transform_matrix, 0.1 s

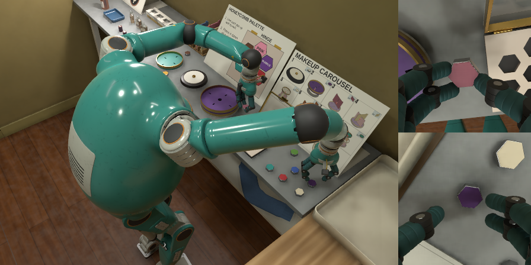R 450 -418 844, -1 0 -100, -69 72 1, 42, tips 0 -30 145, 12 29 146, -12 29 146. L 452 -28 885, 0 3 -100, -20 -98 -3, 17, tips 0 18 144, 12 -21 146, -12 -13 144. Base. Camera -300 -774 1850, 39 56 -73, 81 -58 -1
right matrix: -0.723 -0.691 -0.011 0.450 -0.691 0.723 0.003 -0.418 0.006 0.010 -1.000 0.844; gripper: 0.042; thumb: 0.000 -0.030 0.145; index: 0.012 0.029 0.146; middle: -0.012 0.029 0.146
left matrix: 0.979 -0.204 -0.001 0.452 -0.204 -0.979 0.027 -0.028 -0.006 -0.026 -1.000 0.885; gripper: 0.017; thumb: 0.000 0.018 0.144; index: 0.012 -0.021 0.146; middle: -0.012 -0.013 0.144
base: 0.000 0.000 0.000

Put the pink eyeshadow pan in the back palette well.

right matrix: -0.723 -0.691 -0.010 0.450 -0.691 0.723 0.004 -0.418 0.005 0.010 -1.000 0.844
left matrix: 0.980 -0.197 0.007 0.451 -0.197 -0.980 0.021 -0.085 0.003 -0.022 -1.000 0.867; gripper: 0.002; thumb: 0.000 0.003 0.138; index: 0.012 -0.002 0.140; middle: -0.012 -0.006 0.142
